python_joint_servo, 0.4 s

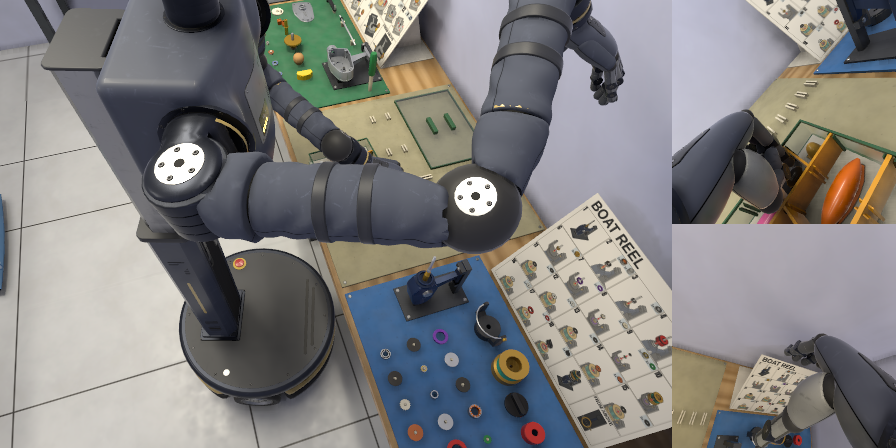R joints 101 16 -73 85 -116 97 -116, 592 -9 1282, 0 0 -100, 100 0 0, 96, tips 15 -12 123, 21 106 124, 4 106 125, -13 107 122, -28 104 102. L joints -10 28 -41 111 -27 -46 55, 403 116 794, 27 -4 -96, -95 15 -27, 0, tips 21 -44 80, 17 -48 125, 6 -43 75, -10 -40 67, -22 -39 60. Torso joints 796. Base. Camera 229 -564 1764, 2 53 -85, 100 0 3
right.servo_j([1.765, 0.271, -1.271, 1.490, -2.020, 1.691, -2.016])
right.gripper.move(0.096)
right.move_thumb(0.015, -0.012, 0.123)
right.move_index(0.021, 0.106, 0.124)
right.move_middle(0.004, 0.106, 0.125)
right.move_ring(-0.013, 0.107, 0.122)
right.move_little(-0.028, 0.104, 0.102)
left.servo_j([-0.170, 0.494, -0.714, 1.939, -0.470, -0.802, 0.962])
left.gripper.move(0.000)
left.move_thumb(0.021, -0.044, 0.080)
left.move_index(0.017, -0.048, 0.125)
left.move_middle(0.006, -0.043, 0.075)
left.move_ring(-0.010, -0.040, 0.067)
left.move_little(-0.022, -0.039, 0.060)
torso.move(0.796)
base.move(0.000, 0.000, 0.000)

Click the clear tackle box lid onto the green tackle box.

left.servo_j([-0.176, 0.497, -0.712, 1.941, -0.473, -0.798, 0.965])
left.move_index(0.017, -0.048, 0.124)
left.move_middle(0.006, -0.043, 0.074)
